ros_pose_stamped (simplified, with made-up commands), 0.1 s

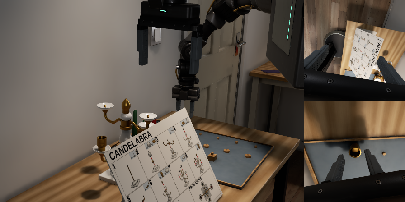R 359 -631 875, 0 0 -100, -96 27 0, 46. L 419 295 1308, 0 0 -100, 87 -50 0, 110. Camera 399 1167 1507, 5 -95 -31, -100 -7 3
right_pose: {position: {x: 0.3586, y: -0.6315, z: 0.8748}, orientation: {x: 0.603, y: -0.798, z: 0.000, w: 0.001}}
right_gripper: {position: 0.0456}
left_pose: {position: {x: 0.4191, y: 0.2947, z: 1.3076}, orientation: {x: -0.865, y: -0.501, z: 0.000, w: 0.002}}
left_gripper: {position: 0.1100}

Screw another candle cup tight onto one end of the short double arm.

right_pose: {position: {x: 0.3578, y: -0.6311, z: 0.8655}, orientation: {x: 0.603, y: -0.798, z: 0.001, w: 0.002}}
left_pose: {position: {x: 0.4192, y: 0.2944, z: 1.3077}, orientation: {x: -0.865, y: -0.501, z: 0.000, w: 0.003}}
